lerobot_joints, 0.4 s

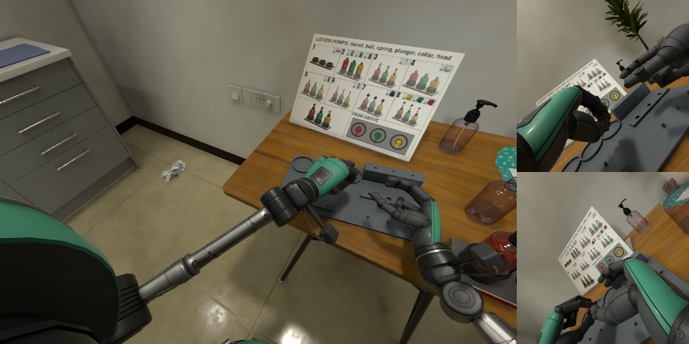R joints 26 44 -54 105 106 23 25, 536 -44 857, 42 91 -1, 91 -42 0, 42, tips 14 19 124, 24 75 125, 6 75 125, -10 40 66, -21 39 60. L joints 13 21 -29 108 0 -22 21, 562 37 820, 61 -30 -73, -66 31 -68, 0, tips 17 -44 122, 23 -55 124, 6 -59 125, -11 -43 56, -22 -42 51. Torso joints 219. Base. Head 27 39. Camera 143 39 1269, 59 35 -73, 45 -89 -7
{"right_j1.pos": 25.5, "right_j2.pos": 43.8, "right_j3.pos": -54.0, "right_j4.pos": 105.3, "right_j5.pos": 106.0, "right_j6.pos": 23.2, "right_j7.pos": 24.9, "right_grip.pos": 43, "right_thumb_x.pos": 14.5, "right_thumb_y.pos": 18.8, "right_thumb_z.pos": 124.2, "right_index_x.pos": 23.5, "right_index_y.pos": 75.4, "right_index_z.pos": 125.2, "right_middle_x.pos": 6.2, "right_middle_y.pos": 75.4, "right_middle_z.pos": 125.1, "right_ring_x.pos": -9.7, "right_ring_y.pos": 40.3, "right_ring_z.pos": 66.0, "right_little_x.pos": -21.3, "right_little_y.pos": 39.0, "right_little_z.pos": 59.5, "left_j1.pos": 13.1, "left_j2.pos": 21.1, "left_j3.pos": -29.0, "left_j4.pos": 107.6, "left_j5.pos": 0.4, "left_j6.pos": -21.6, "left_j7.pos": 20.8, "left_grip.pos": 0, "left_thumb_x.pos": 16.9, "left_thumb_y.pos": -44.3, "left_thumb_z.pos": 122.0, "left_index_x.pos": 22.8, "left_index_y.pos": -54.7, "left_index_z.pos": 123.7, "left_middle_x.pos": 6.2, "left_middle_y.pos": -58.7, "left_middle_z.pos": 124.7, "left_ring_x.pos": -10.5, "left_ring_y.pos": -42.5, "left_ring_z.pos": 55.8, "left_little_x.pos": -22.1, "left_little_y.pos": -42.0, "left_little_z.pos": 51.0, "t1.pos": 219.3, "forward.pos": 0.0, "left.pos": 0.0, "turn_left.pos": 0.0, "pan.pos": 26.9, "tilt.pos": 38.9}

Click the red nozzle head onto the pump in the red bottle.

{"right_j1.pos": 25.5, "right_j2.pos": 43.8, "right_j3.pos": -54.0, "right_j4.pos": 105.3, "right_j5.pos": 105.9, "right_j6.pos": 23.2, "right_j7.pos": 25.1, "right_grip.pos": 43, "right_thumb_x.pos": 14.6, "right_thumb_y.pos": 18.6, "right_thumb_z.pos": 124.2, "right_index_x.pos": 23.5, "right_index_y.pos": 75.8, "right_index_z.pos": 125.2, "right_middle_x.pos": 6.2, "right_middle_y.pos": 74.9, "right_middle_z.pos": 125.0, "right_ring_x.pos": -9.7, "right_ring_y.pos": 40.3, "right_ring_z.pos": 66.1, "right_little_x.pos": -20.7, "right_little_y.pos": 38.6, "right_little_z.pos": 59.6, "left_j1.pos": 12.7, "left_j2.pos": 18.6, "left_j3.pos": -28.7, "left_j4.pos": 104.1, "left_j5.pos": -1.8, "left_j6.pos": -17.1, "left_j7.pos": 20.3, "left_grip.pos": 0, "left_thumb_x.pos": 15.7, "left_thumb_y.pos": -48.6, "left_thumb_z.pos": 120.3, "left_index_x.pos": 22.4, "left_index_y.pos": -53.8, "left_index_z.pos": 123.1, "left_middle_x.pos": 6.1, "left_middle_y.pos": -55.4, "left_middle_z.pos": 123.2, "left_ring_x.pos": -10.8, "left_ring_y.pos": -42.8, "left_ring_z.pos": 55.6, "left_little_x.pos": -21.3, "left_little_y.pos": -41.1, "left_little_z.pos": 51.7, "t1.pos": 219.4, "forward.pos": 0.0, "left.pos": 0.1, "turn_left.pos": 0.0, "pan.pos": 26.9, "tilt.pos": 38.9}
